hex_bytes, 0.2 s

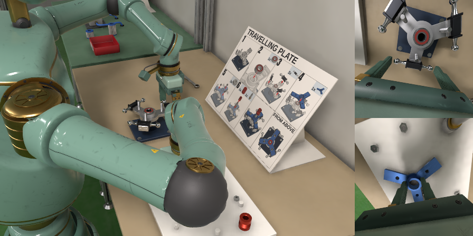R 17 620 618, 0 100 0, 95 0 32, 35. L -27 578 931, 0 100 0, -37 0 93, 110. Base. Camera 640, 0 56 83, 100 0 0

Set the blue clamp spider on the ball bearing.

7FF8077AB800800800BDD804804779800800800000800800800
